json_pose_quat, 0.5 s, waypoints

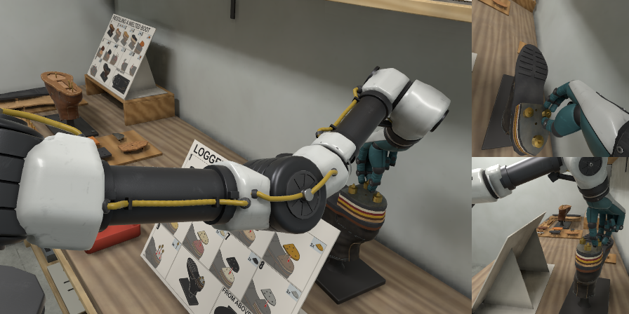R 524 -626 238, 0 0 -100, 98 18 0, 17, tips 15 30 124, 24 63 125, 6 62 125, -10 40 66, -22 39 59. Base. Camera -270 -427 658, 89 9 -44, 12 -99 4
{"arm": {"position": [0.524, -0.626, 0.238], "rotation": [0.001, -0.640, -0.768, 0.001], "gripper": 0.017, "thumb": [0.015, 0.030, 0.124], "index": [0.024, 0.063, 0.125], "middle": [0.006, 0.062, 0.125], "ring": [-0.010, 0.040, 0.066], "little": [-0.022, 0.039, 0.059]}, "base": [0.000, 0.000, 0.000]}

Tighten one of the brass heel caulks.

{"arm": {"position": [0.523, -0.626, 0.238], "rotation": [0.002, -0.697, -0.717, 0.001], "gripper": 0.000, "thumb": [0.016, 0.039, 0.122], "index": [0.023, 0.058, 0.124], "middle": [0.006, 0.058, 0.124], "ring": [-0.010, 0.040, 0.064], "little": [-0.021, 0.039, 0.058]}}
